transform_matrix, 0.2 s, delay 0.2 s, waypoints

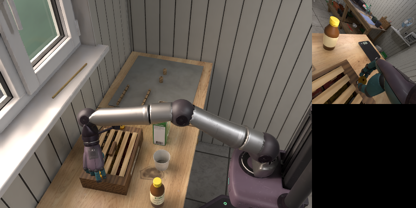R 653 215 120, 0 0 -100, -46 89 0, 19, tips 15 29 124, 24 61 126, 5 65 125, -10 43 56, -22 41 51. Base. Camera 283 711 1052, 20 -70 -69, -96 -27 -1
matrix: -0.887 -0.462 -0.001 0.653 -0.462 0.887 -0.002 0.215 0.002 -0.002 -1.000 0.120; gripper: 0.019; thumb: 0.015 0.029 0.124; index: 0.024 0.061 0.126; middle: 0.005 0.065 0.125; ring: -0.010 0.043 0.056; little: -0.022 0.041 0.051
base: 0.000 0.000 0.000

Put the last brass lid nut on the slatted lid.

matrix: -0.887 -0.463 -0.002 0.653 -0.463 0.887 -0.004 0.212 0.003 -0.002 -1.000 0.118; gripper: 0.004; thumb: 0.015 0.040 0.121; index: 0.024 0.055 0.124; middle: 0.006 0.060 0.123; little: -0.021 0.041 0.051
